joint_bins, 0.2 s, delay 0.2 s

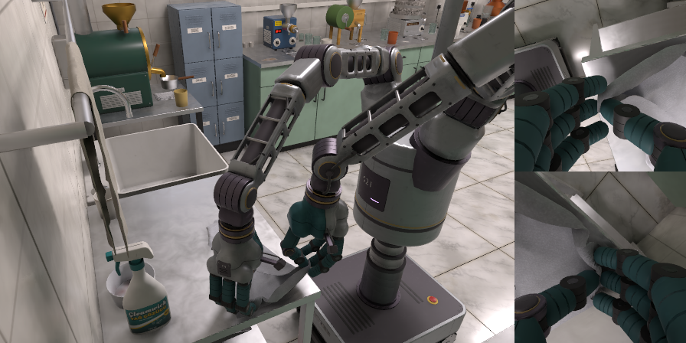R joints -29 82 -7 48 -12 60 -8, 798 230 889, 0 0 -100, 74 68 0, 0, tips 0 -16 231, 37 4 233, 0 12 235, -37 1 232. L joints 32 38 29 116 -51 39 -160, 588 232 949, 0 -14 -99, 97 -26 3, 0, tips 0 15 231, 37 -3 232, 0 -13 236, -37 1 232. Torso joints 176. Camera 1034 856 1695, -36 -78 -52, -91 42 0

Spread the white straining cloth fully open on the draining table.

128 126 128 132 128 126 128 0 128 128 128 128 128 128 128 128 128 128 128 128 128 128 128 128 128 128 128 0 128 128 128 128 128 128 128 128 128 128 128 128 128
